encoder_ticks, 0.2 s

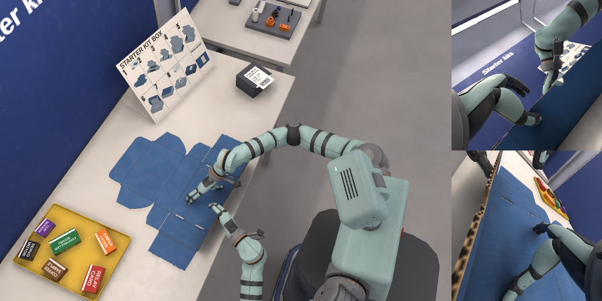R joints 75 35 -51 84 81 -71 26, 617 -14 798, 2 1 -100, 64 77 2, 81, tips 13 -31 89, 18 110 90, 4 111 91. L joints 41 45 -43 129 -5 -56 81, 539 62 883, 71 -34 -62, -56 27 -79, 47, tips 13 -11 104, 18 -70 105, 4 -71 105. Torso joints 143. Base. Camera 321 509 2137, 19 -47 -86, -92 -38 0
2899,2444,1471,2998,2971,1237,2346,81,13,-31,89,18,110,90,4,111,91,2514,2563,1564,3521,1991,1407,2972,47,13,-11,104,18,-70,105,4,-71,105,143,0,0,2048

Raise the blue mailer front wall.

2893,2441,1469,2995,2965,1242,2345,81,16,-31,89,18,110,90,3,109,92,2516,2561,1563,3515,1987,1412,2973,48,14,-10,104,18,-71,105,4,-72,105,143,0,0,2048
